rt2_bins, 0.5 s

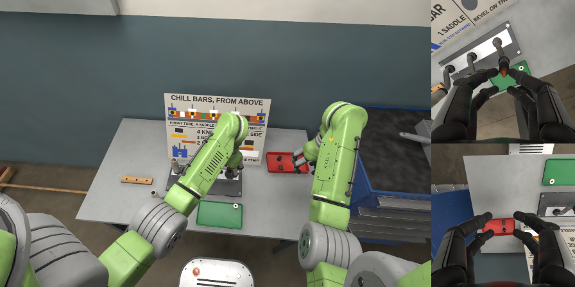R 464 -284 1042, 0 0 -100, -1 100 0, 35, tips 18 -26 146, 18 26 146, -18 26 146, -18 -25 146. L 461 -8 981, 0 1 -100, -48 -88 0, 16, tips 18 16 146, 18 -16 146, -18 -15 146, -18 15 146. Base. Head 5 55. Camera 105 5 1664, 57 5 -82, 9 -100 0

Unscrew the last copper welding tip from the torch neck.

0 128 128 128 128 128 128 183 128 128 128 128 128 128 128 128 128 128 128 128 128 128 128 128 128 128 218 128 134 130 128 120 132 128 127 131 128 129 131 128 128 128 128 128
